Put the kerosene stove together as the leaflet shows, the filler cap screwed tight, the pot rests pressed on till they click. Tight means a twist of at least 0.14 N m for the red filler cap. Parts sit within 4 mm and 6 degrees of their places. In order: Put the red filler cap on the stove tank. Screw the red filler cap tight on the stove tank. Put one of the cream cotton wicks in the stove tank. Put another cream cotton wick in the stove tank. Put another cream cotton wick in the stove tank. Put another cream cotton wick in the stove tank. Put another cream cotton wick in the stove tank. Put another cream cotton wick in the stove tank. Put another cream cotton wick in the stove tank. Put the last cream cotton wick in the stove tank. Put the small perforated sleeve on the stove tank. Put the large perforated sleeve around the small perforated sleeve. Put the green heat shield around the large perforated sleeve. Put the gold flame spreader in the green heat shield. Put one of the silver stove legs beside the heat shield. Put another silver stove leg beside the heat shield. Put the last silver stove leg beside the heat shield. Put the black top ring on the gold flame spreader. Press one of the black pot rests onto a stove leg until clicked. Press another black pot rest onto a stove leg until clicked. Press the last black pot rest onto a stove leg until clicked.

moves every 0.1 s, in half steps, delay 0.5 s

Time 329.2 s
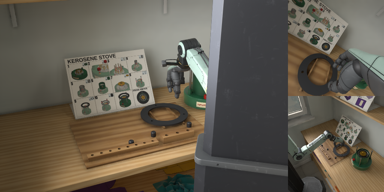C524 R534647577501600499481501598048t520523649i531590650m508590650r486548579e573609470

R500516500
R500504500
hold
hold
R500516500
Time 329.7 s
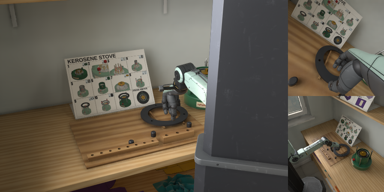C524 R529667568501600498475502597047t520523649i531589650m508589650r486548580e575610462

R501532498
R501536498
R500528500
R500516500
hold
hold
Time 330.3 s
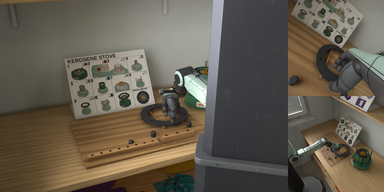C524 R529671568500600499475501597047t520523649i531589650m508589650r486548580e575610462

Rt500502500i500498500m500499500
Rt500505500i500495500m500495500
Rt500508500i500495500m500492500
Rt500505500i500495500m500495500
Rt500504500i500495500m500495500
